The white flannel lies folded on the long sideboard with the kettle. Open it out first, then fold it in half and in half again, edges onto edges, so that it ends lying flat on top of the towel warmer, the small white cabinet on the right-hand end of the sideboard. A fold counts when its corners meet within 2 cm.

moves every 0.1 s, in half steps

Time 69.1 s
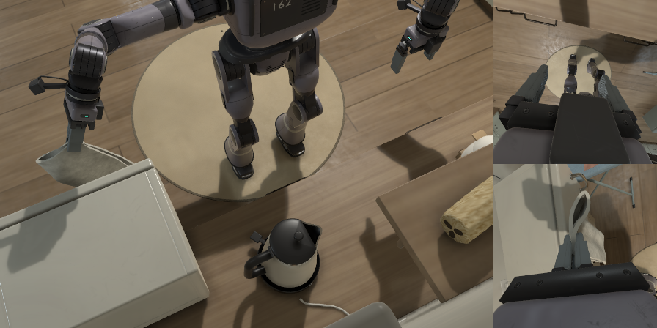C563 R397722371466579448457536583008e399723453 L604741446500600500410500457094e633698512

R514510458455502477500
R514508460455502477500
R516508460455502479500
R521508455460502484500
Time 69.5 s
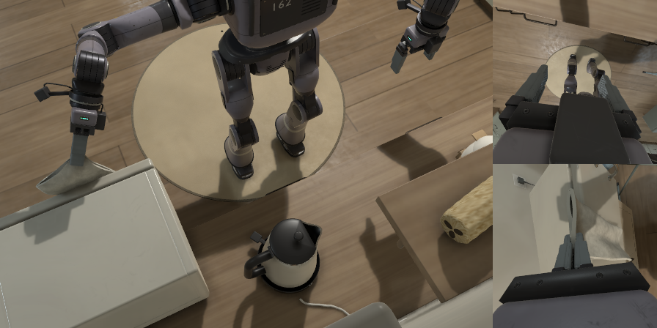C563 R400723362476562426466566567008e395731459 L604741446500600500410500457094e633698512

R526506447470502487500
R533506442477502491500
R537504443482502495500
R541504443488504498500
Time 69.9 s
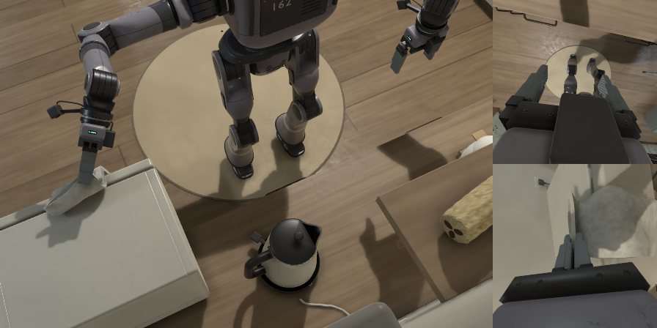C563 R407725351478549416472579554007e396730457 L604741446500600500410500457094e633698512

R543502442490506501500
R545502444494506501500
R546502446495506503500
R546500448497506504500
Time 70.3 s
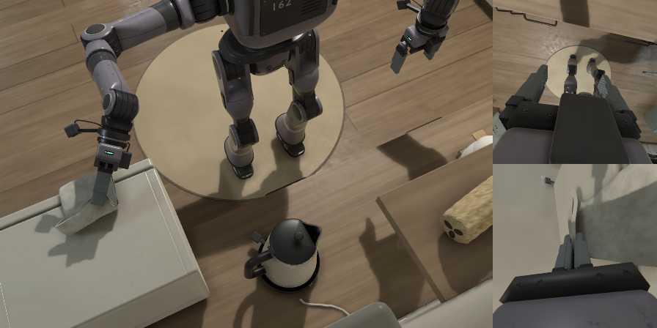C563 R416725338474545415473582551007e402723448 L604741446500600500410500457094e633698512

R548500448497506506500
R548498446497508506500e554462451
R546494448497508506500
R541484452495510505500
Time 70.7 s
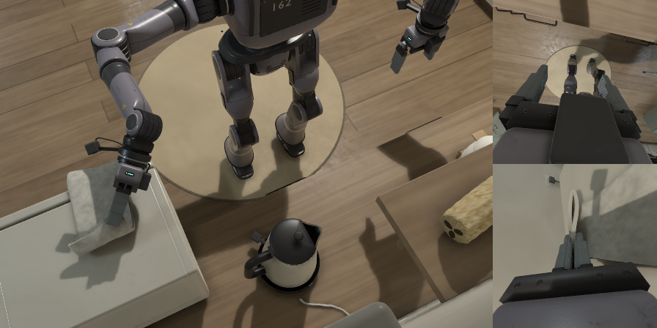C563 R426725327468543415473581551007e413715438 L604741446500600500410500457094e633698512

R537480457497514508500
R532472462497516510500
R529468468497516510500
R517478480497510506500
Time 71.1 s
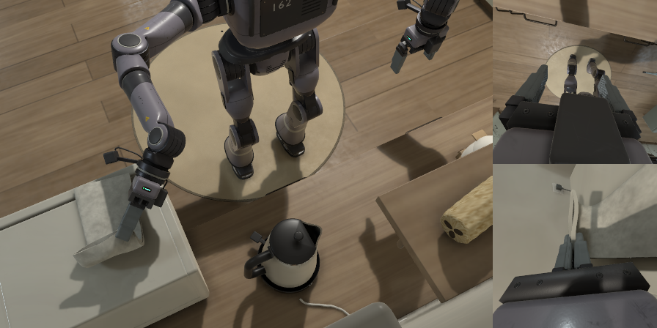C563 R433720319457539419474581552007e428710429 L604741446500600500410500457094e633698512

R507490493499504504500
R498498500
hold
hold
hold
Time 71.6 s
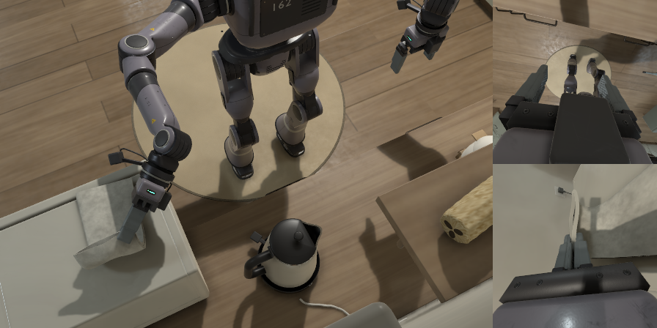C563 R434718318455538419473581553007e430710428 L604741446500600500410500457094e633698512

hold
R501500490500502500500
R505502479500504500500
R510504471500504500500
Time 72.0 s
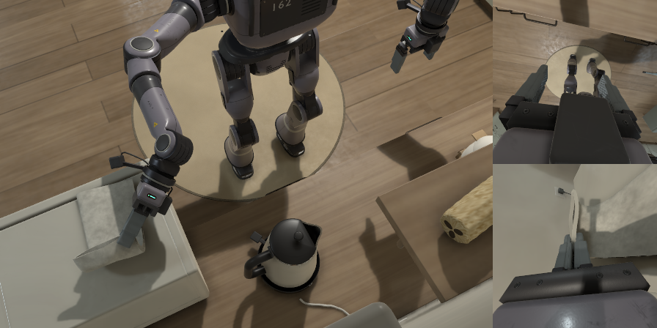C563 R435719315453538420474581553007e434710426 L604741446500600500410500457094e633698512

R507502479498506500500
R497498508498506500500
R487496536500506500500
R476496553500506500500
